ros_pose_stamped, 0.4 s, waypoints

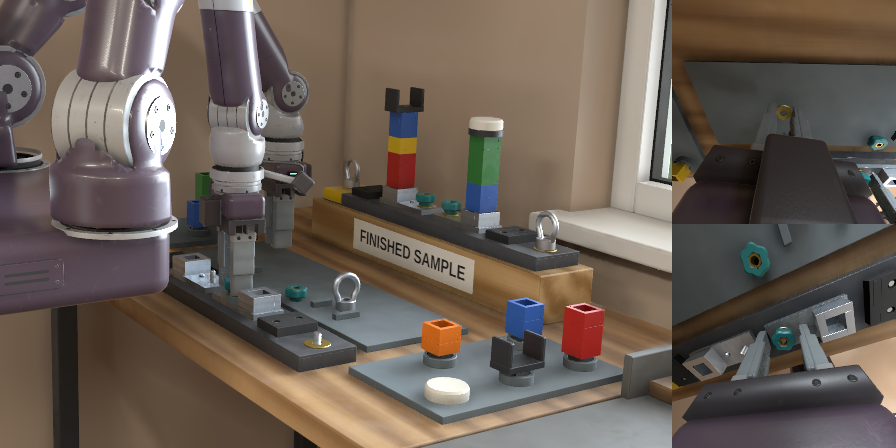R 304 -16 46, 0 0 -100, -22 -98 0, 42. L 475 157 49, 0 0 -100, -18 -98 0, 22. Base. Camera -398 -1258 448, 56 80 -22, 83 -56 4
right_pose: {position: {x: 0.3038, y: -0.0161, z: 0.0464}, orientation: {x: 0.994, y: -0.108, z: 0.001, w: 0.000}}
right_gripper: {position: 0.0422}
left_pose: {position: {x: 0.4752, y: 0.1567, z: 0.0494}, orientation: {x: 0.996, y: -0.092, z: -0.001, w: 0.001}}
left_gripper: {position: 0.0215}
base: {forward: 0.0000, left: 0.0000, turn_left: 0.000}

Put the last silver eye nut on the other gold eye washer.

right_pose: {position: {x: 0.3184, y: -0.0246, z: 0.0767}, orientation: {x: 0.995, y: -0.102, z: 0.001, w: 0.001}}
left_pose: {position: {x: 0.4490, y: 0.1411, z: 0.0682}, orientation: {x: 0.991, y: -0.135, z: 0.000, w: 0.001}}
left_gripper: {position: 0.0129}
base: {forward: 0.0001, left: -0.0001, turn_left: 0.000}
